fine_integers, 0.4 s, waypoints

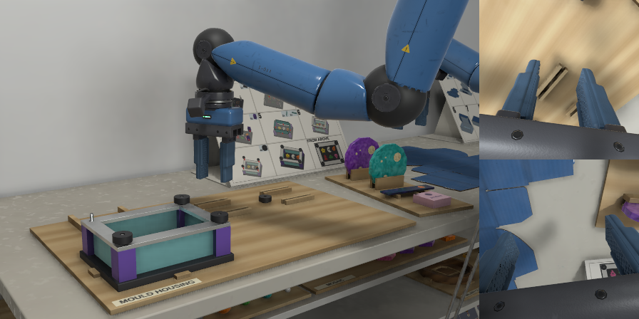R 485 -272 141, 0 0 -100, 0 100 0, 94. L 462 380 108, 0 1 -100, 93 38 0, 41. Base. Camera -318 960 345, 76 -62 -21, -63 -77 1
48541,-27179,14135,0,-31411,9,9400,46153,37991,10767,-17509,-26063,-82,4143,0,0,0

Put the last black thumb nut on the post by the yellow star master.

48522,-27163,14167,0,-31414,1,9400,48799,28372,10645,-7087,-30623,33,4143,-11,-41,-1
